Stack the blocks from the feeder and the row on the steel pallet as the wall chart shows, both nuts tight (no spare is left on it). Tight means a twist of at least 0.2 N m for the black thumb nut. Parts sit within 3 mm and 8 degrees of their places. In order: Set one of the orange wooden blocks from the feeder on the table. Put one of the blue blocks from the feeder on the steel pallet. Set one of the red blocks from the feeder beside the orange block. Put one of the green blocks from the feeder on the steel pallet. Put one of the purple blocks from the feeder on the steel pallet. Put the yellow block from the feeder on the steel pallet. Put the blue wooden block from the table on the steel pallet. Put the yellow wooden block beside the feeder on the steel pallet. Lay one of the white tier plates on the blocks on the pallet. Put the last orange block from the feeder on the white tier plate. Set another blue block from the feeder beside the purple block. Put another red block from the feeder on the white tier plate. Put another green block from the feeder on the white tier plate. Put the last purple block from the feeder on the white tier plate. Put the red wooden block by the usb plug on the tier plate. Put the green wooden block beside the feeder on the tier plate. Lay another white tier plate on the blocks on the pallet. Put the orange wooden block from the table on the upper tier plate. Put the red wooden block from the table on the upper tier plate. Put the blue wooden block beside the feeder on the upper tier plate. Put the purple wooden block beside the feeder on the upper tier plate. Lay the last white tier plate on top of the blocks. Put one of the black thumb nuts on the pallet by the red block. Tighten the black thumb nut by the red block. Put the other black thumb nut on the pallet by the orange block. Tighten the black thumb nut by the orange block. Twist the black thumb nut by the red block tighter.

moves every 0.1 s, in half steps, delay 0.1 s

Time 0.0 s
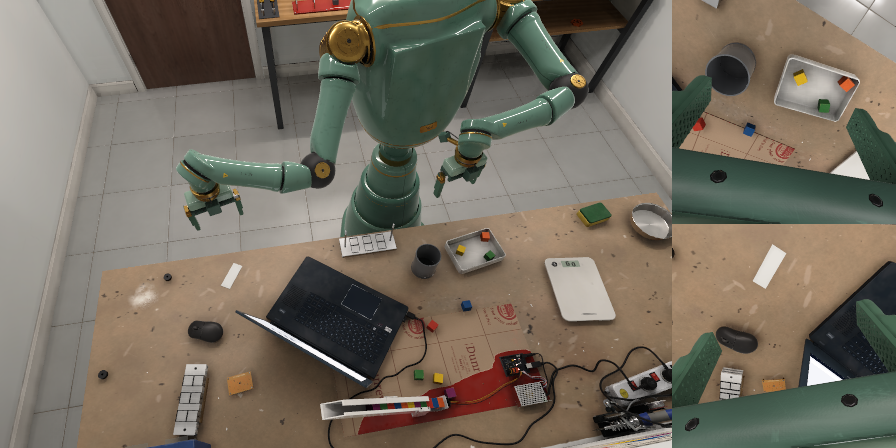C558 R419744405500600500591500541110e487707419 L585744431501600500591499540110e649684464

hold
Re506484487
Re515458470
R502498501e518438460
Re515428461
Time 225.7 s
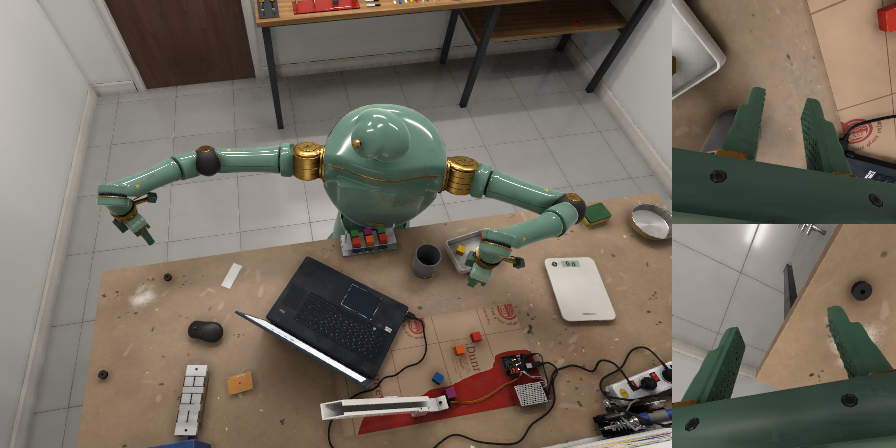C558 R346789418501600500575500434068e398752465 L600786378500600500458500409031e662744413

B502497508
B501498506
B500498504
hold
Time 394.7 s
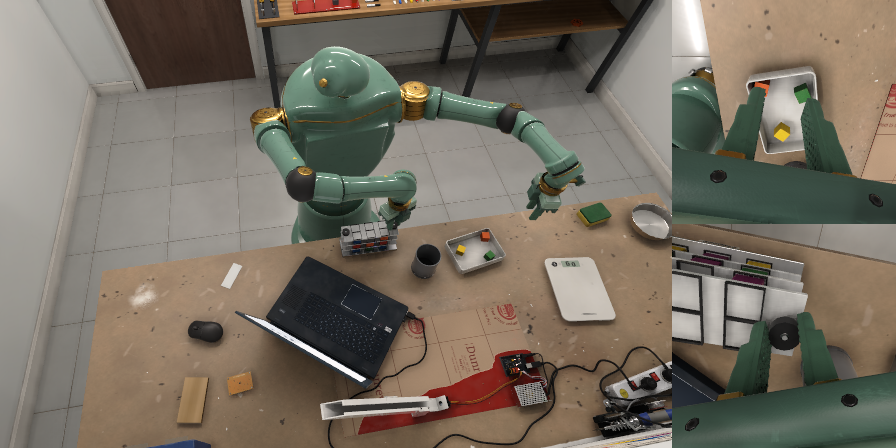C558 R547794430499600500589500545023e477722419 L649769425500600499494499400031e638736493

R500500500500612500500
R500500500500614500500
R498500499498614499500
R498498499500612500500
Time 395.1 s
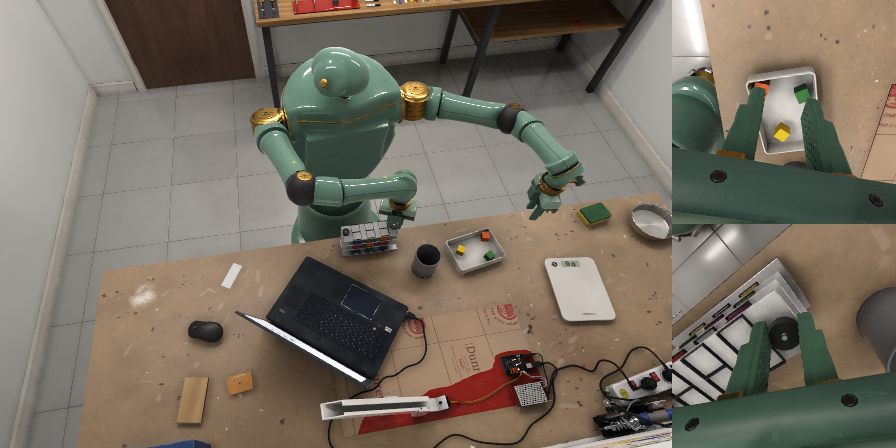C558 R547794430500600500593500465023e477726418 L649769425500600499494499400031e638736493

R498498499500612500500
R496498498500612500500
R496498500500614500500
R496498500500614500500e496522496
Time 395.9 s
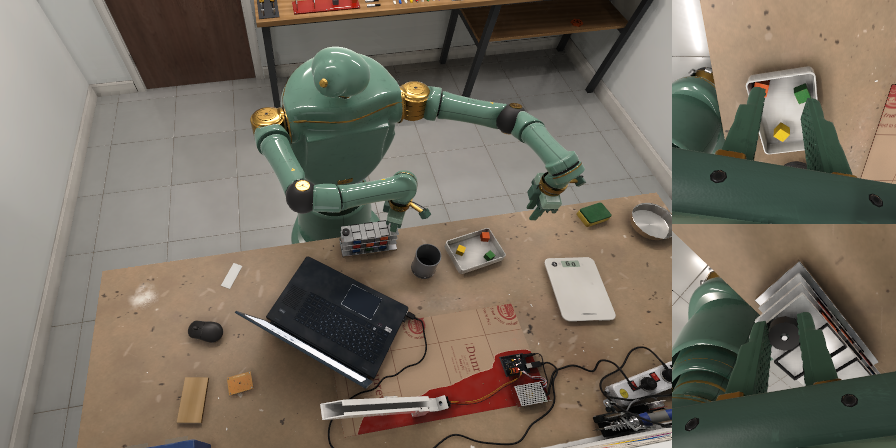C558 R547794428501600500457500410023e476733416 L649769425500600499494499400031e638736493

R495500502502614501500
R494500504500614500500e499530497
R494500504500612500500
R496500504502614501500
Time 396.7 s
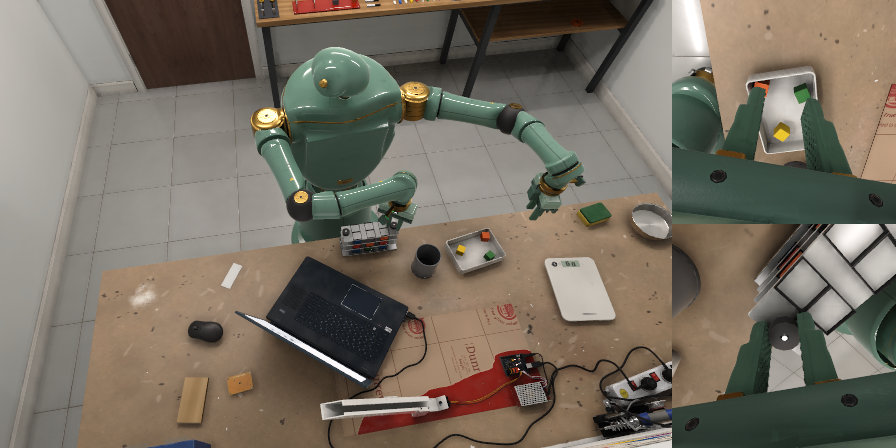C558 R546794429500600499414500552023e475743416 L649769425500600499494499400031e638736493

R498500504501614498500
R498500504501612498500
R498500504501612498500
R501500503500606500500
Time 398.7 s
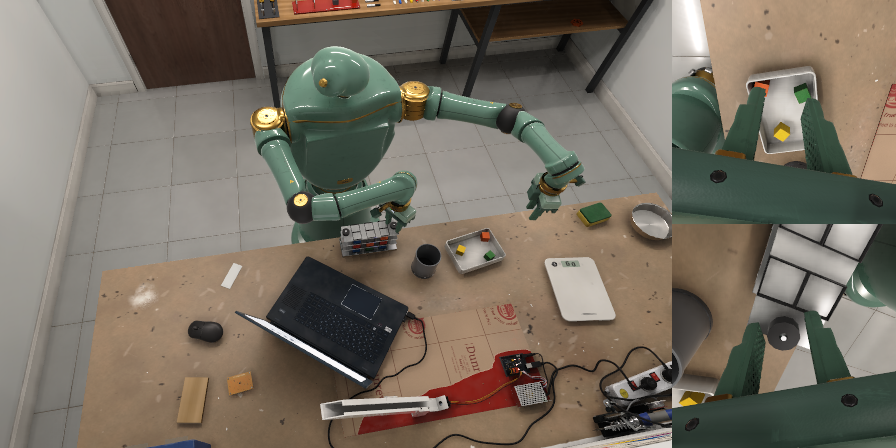C558 R546794429500600499424500565034e475745416 L649769425500600499494499400031e638736493

R500498500500388500500
R497498501500388500500
R500498500500386500500
R500498500500388500500
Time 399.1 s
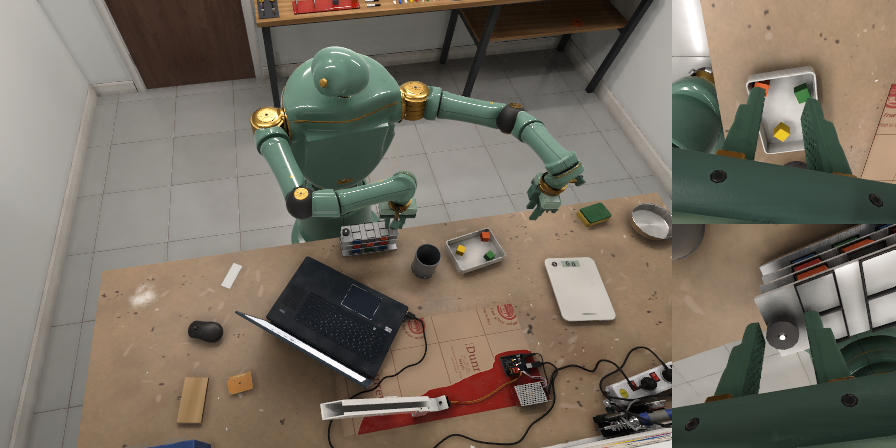C558 R546794429500600499401500488034e475739416 L649769425500600499494499400031e638736493

R500498500500388500500
R499498502500390500500e502484501
R501498503500388500500
R501500503500388500500
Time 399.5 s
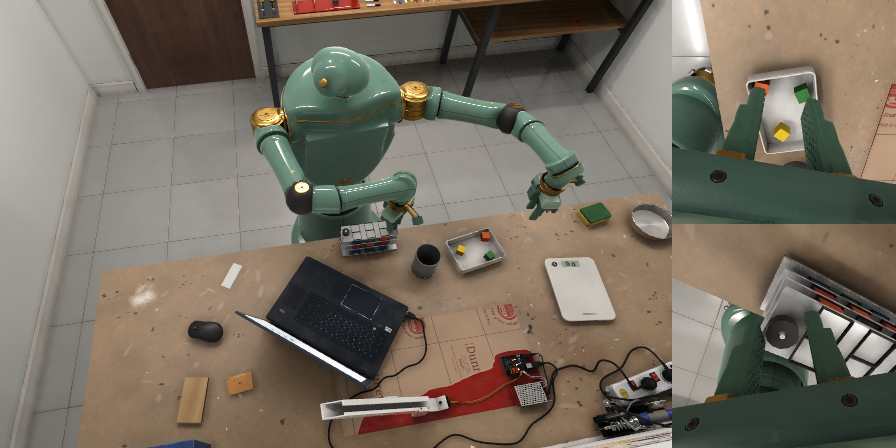C558 R546794429500600499441500419034e475734416 L649769425500600499494499400031e638736493

R502498501500388500500
R499498502500388500500
R499498502500388500500
R499500502500386500500
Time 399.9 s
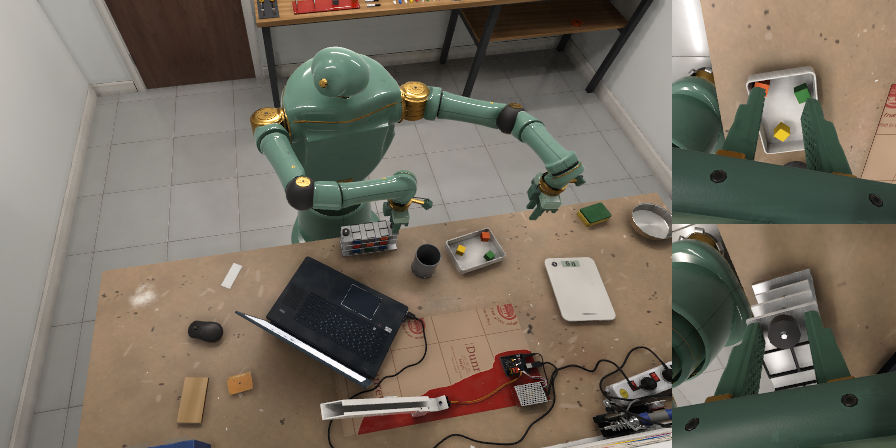C558 R547794429500600499520499402034e476729417 L649769425500600499494499400031e638736493

R498498504502388501500
R498498504502390501500
R499498502500388500500
R499500502500388500500e499492502
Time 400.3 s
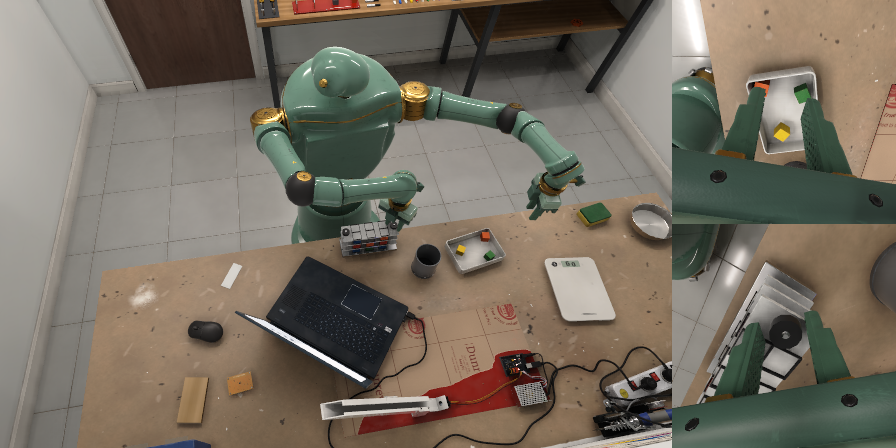C558 R547794430500600500586500448034e476725418 L649769425500600499494499400031e638736493

R497498501500386500500
R500498500500386500500
R500498500500390500500
R497500501500388500500
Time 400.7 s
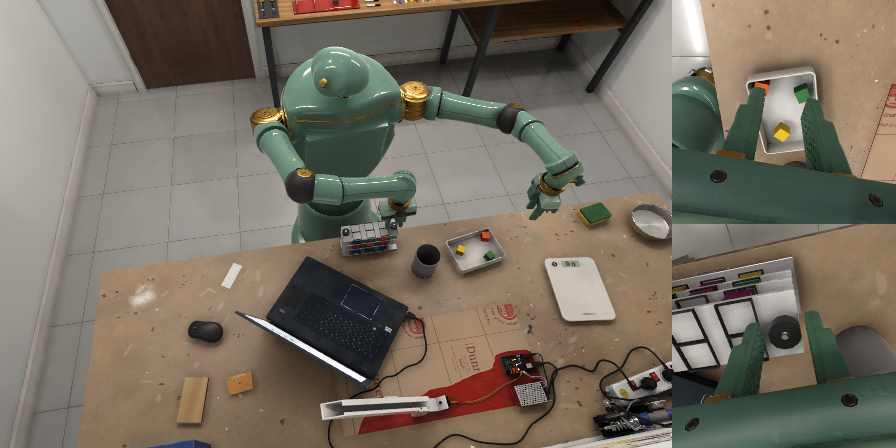C558 R547794430500600500596500529034e476723418 L649769425500600499494499400031e638736493

R497498501500412500500
R498498499500456500500
hold
hold
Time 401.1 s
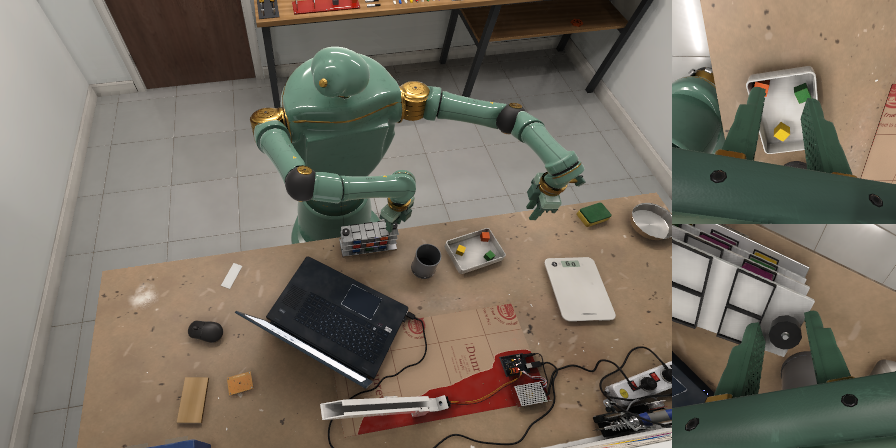C558 R546794430500600500570500572034e476721419 L649769425500600499494499400031e638736493

R499500502499500502466
hold
R499498502500500500500
hold
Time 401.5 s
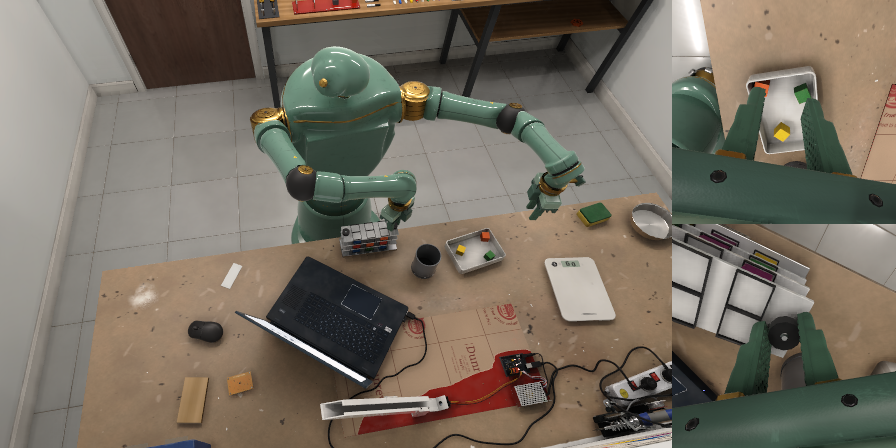C558 R546794430500600500570500572023e477721419 L649769425500600499494499400031e638736493

R500498500500526500500
R500498500500570500500
R500498500500602500500
R500498500500610500500e498518495
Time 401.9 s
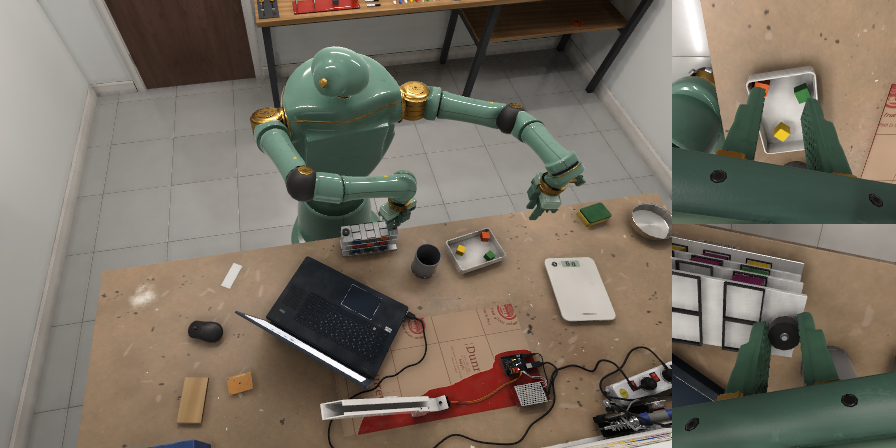C558 R547794430499600500589500545023e477722419 L649769425500600499494499400031e638736493

R500498500498612499500
R500498500498612499500
R500498500500612500500
R498498499500614500500
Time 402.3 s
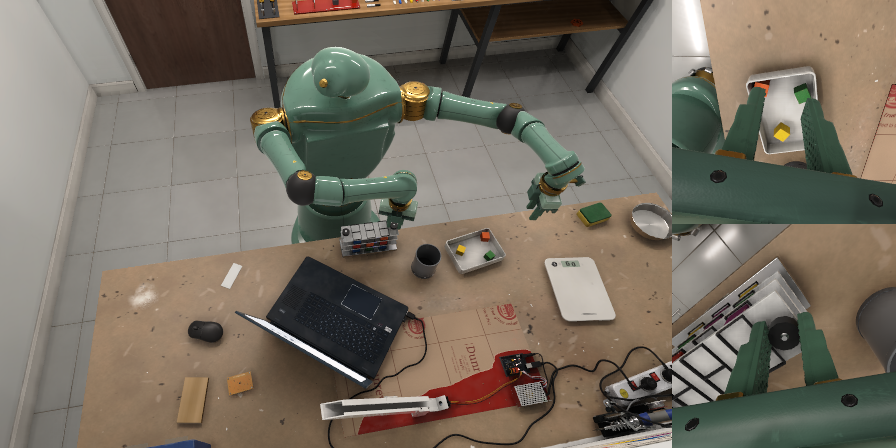C558 R547794430500600500594500465023e477725418 L649769425500600499494499400031e638736493

R498498499500614500500
R497498501498612499500
R497498501498614499500
R497500501500612500500e496522496
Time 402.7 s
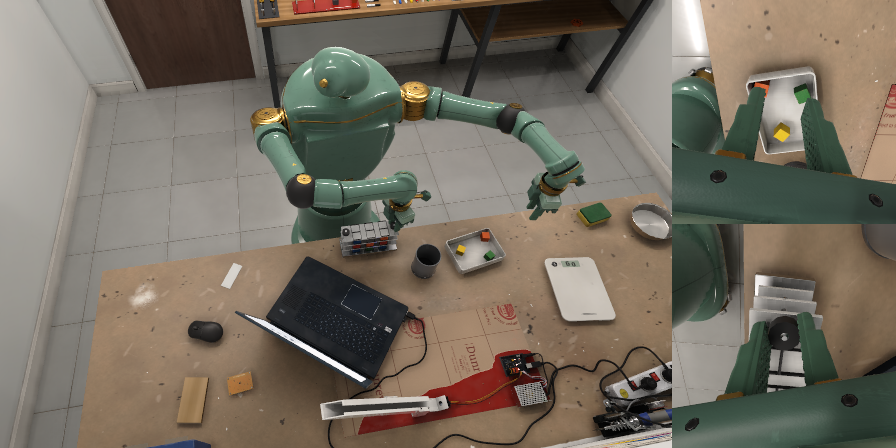C558 R547794429500600500537500407023e476728417 L649769425500600499494499400031e638736493

R497500501500612500500
R496500503500612500500
R495500502500614500500
R495500502500614500500
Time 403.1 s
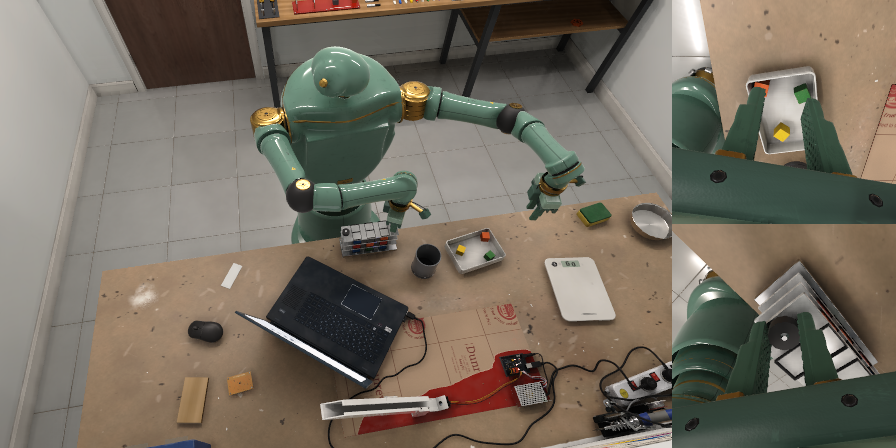C558 R547794429500600500457500410023e476732417 L649769425500600499494499400031e638736493

R496500503500612500500e497528496
R496500504500614500500
R496500504500614500500
R496500504502612501500
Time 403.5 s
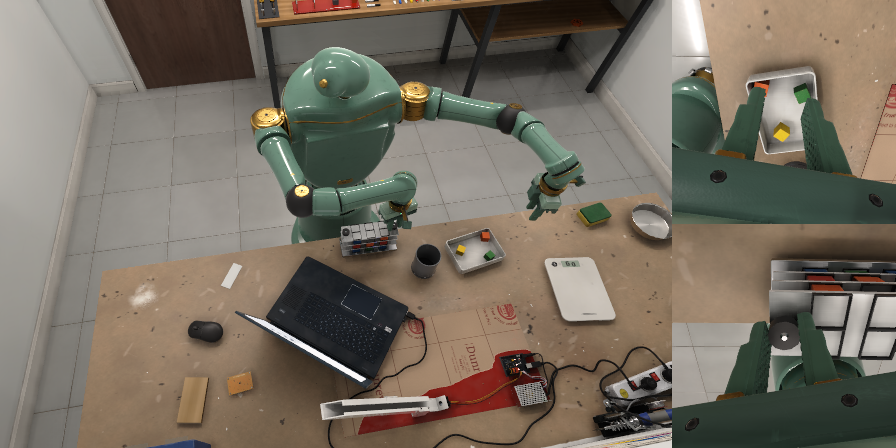C558 R546794428500600499404500472023e475737416 L649769425500600499494499400031e638736493

R496500504502612501500
R497500505501614498500
R497500505501612498500
R497500505501612498500e501536503
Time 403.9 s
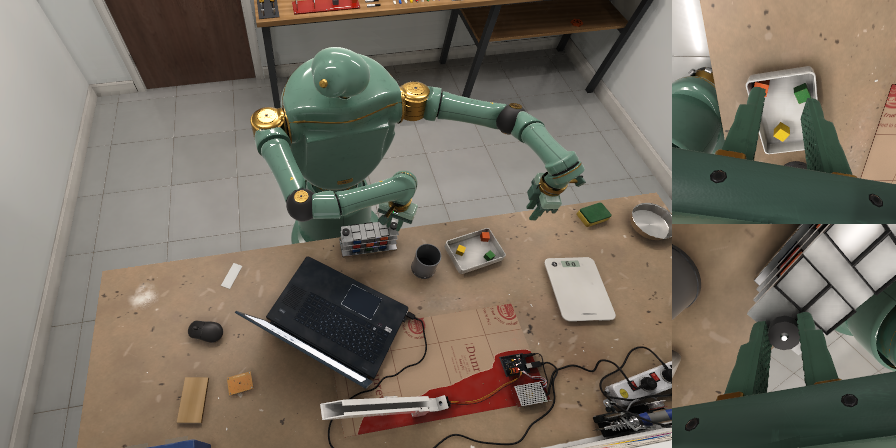C558 R546794429500600499414501551023e475741416 L649769425500600499494499400031e638736493

R497500505500614500500
R497500505503612499500
R500500504501610498500
R500500504501612498500
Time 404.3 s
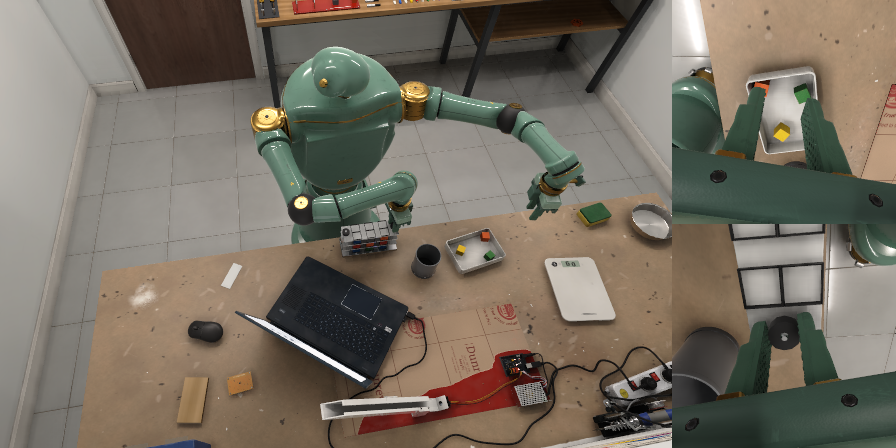C558 R546794430500600499479501598023e476748417 L649769425500600499494499400031e638736493

R500500504500590500500
R500498504500546500500
hold
hold
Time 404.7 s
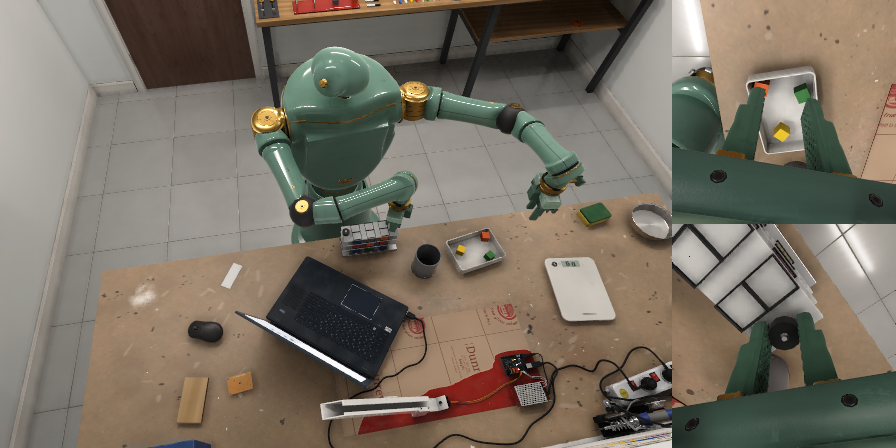C558 R546794430499600499530501595023e476752418 L649769425500600499494499400031e638736493

R499498502501498498514
R499498502501498498511
hold
hold
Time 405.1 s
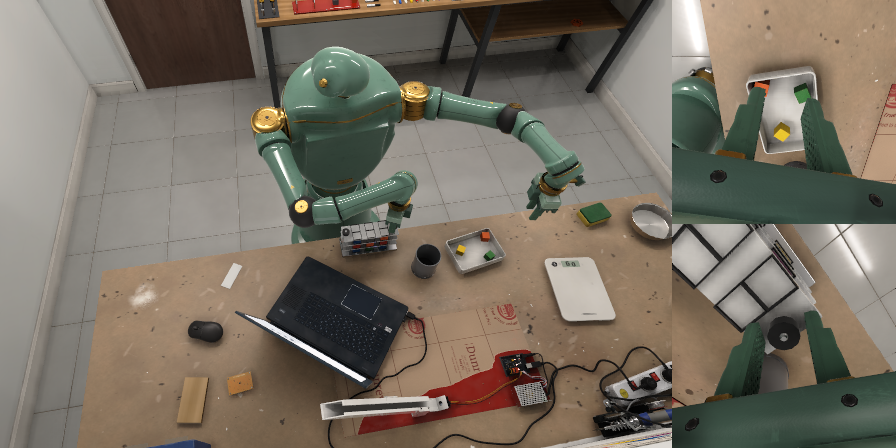C558 R546794430500600500530500596034e476753417 L649769425500600499494499400031e638736493

R500500500500492500500
R499500502500456500500
R499498502499416502500
R500498500499396502500e497476496
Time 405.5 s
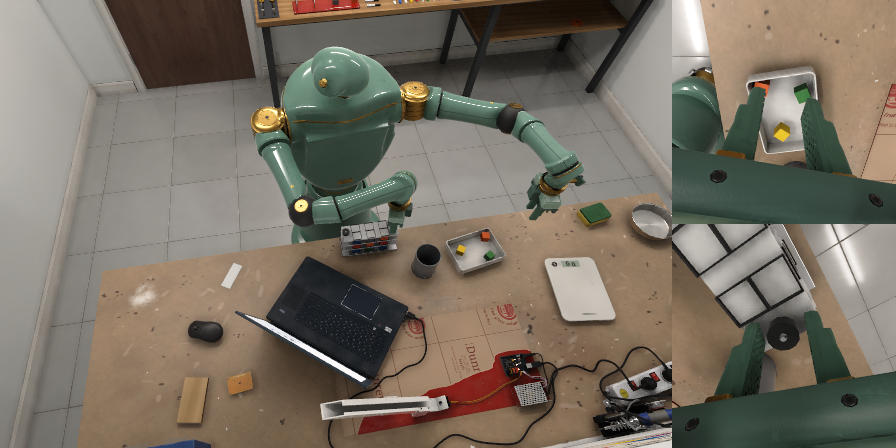C558 R546794430500600500508500600034e476752417 L649769425500600499494499400031e638736493

R501498498500392500500
R498500499500392500500
R498500499500392500500
R500500500500392500500
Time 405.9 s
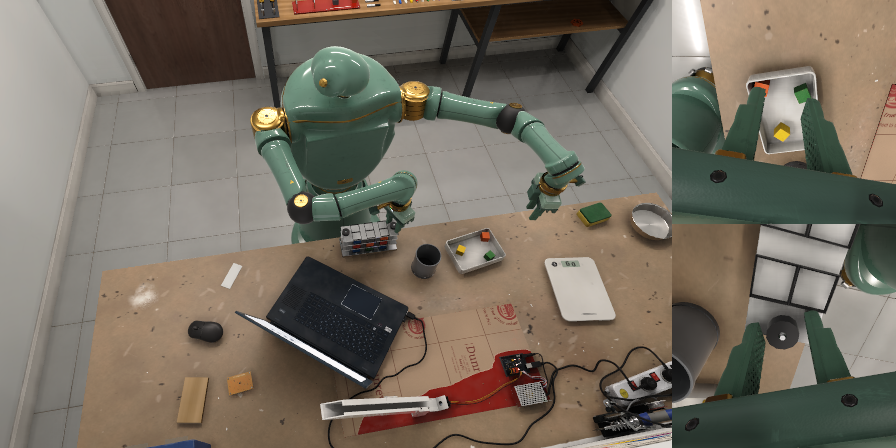C558 R546794430500600499435500576034e476746416 L649769425500600499494499400031e638736493

R498500499500392500500
R498500499500392500500
R498498499500394500500
R500498500500394500500
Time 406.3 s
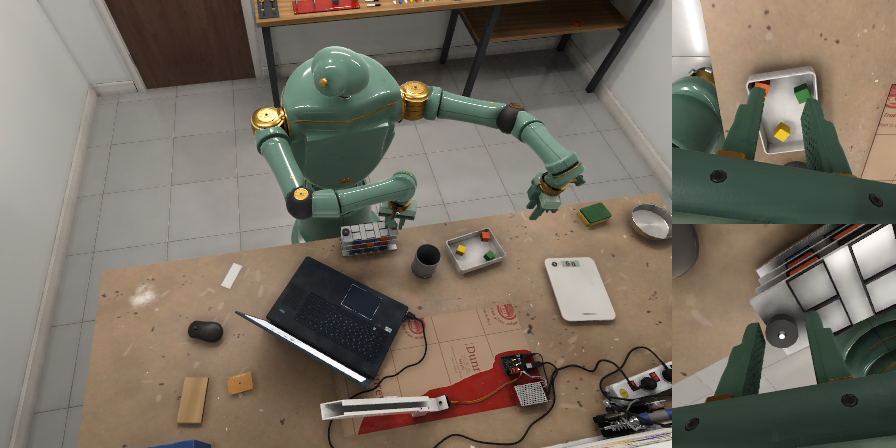C558 R546794429500600499400500506034e475740416 L649769425500600499494499400031e638736493

R502498501500392500500e502482501
R502498501500390500500
R499498502500392500500
R499498502500392500500
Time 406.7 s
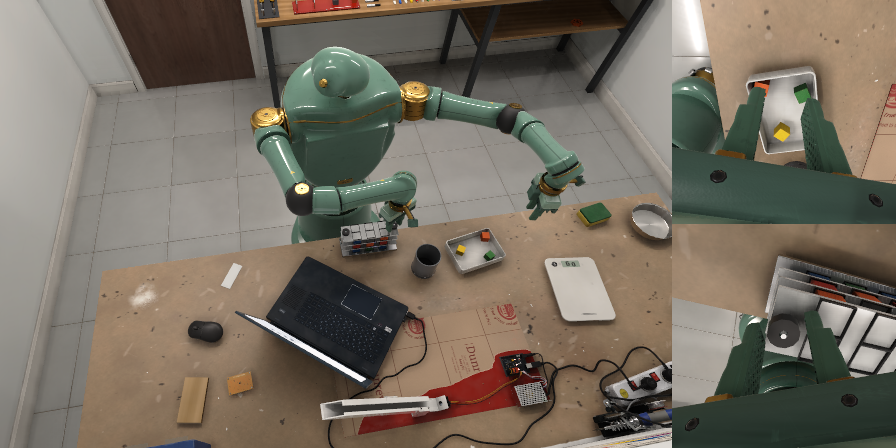C558 R546794429500600500426500433034e476735416 L649769425500600499494499400031e638736493

R499500502500392500500
R500500500500390500500
R500498500500394500500
R499498502500394500500
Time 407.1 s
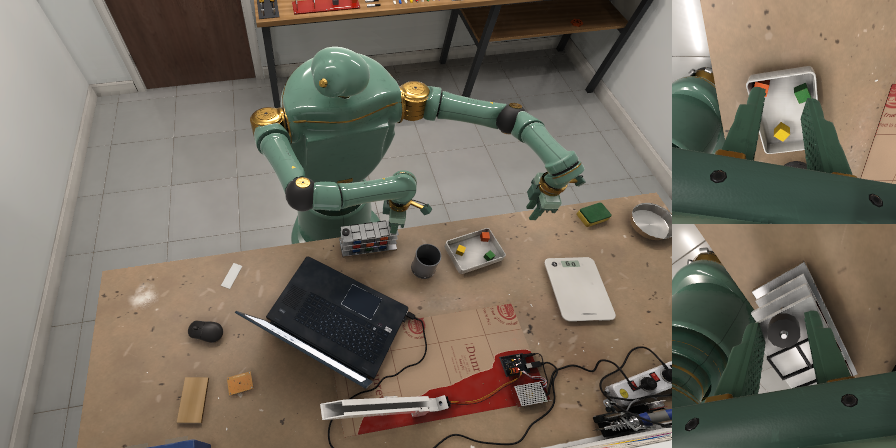C558 R547794429500600500497500400034e476730417 L649769425500600499494499400031e638736493

R499498502500392500500
R501500503500390500500e499492502
R501498503500392500500
R499498502502392501500
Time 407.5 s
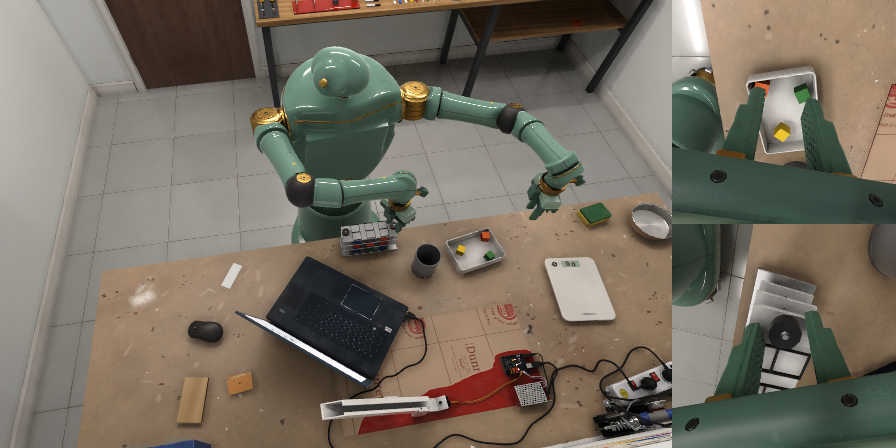C558 R547794429500600500569500428034e476727417 L649769425500600499494499400031e638736493

R497498501502392501500
R497500501500392500500
R498498504500392500500
R499498502500392500500
